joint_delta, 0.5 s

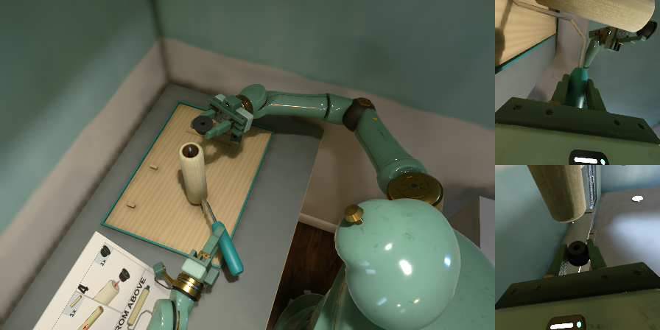R joints 78 55 -63 92 -9 57 65, 578 -154 309, 14 93 33, -99 15 0, 35. L joints 100 46 -114 118 -124 -28 -60, 443 -12 150, 7 -100 0, 0 0 100, 31. Torso joints 218. Base. Camera 271 217 911, 24 -48 -84, -86 -51 5

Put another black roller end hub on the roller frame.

R494451494506505443497490 L502500499501500502503490 B500500500
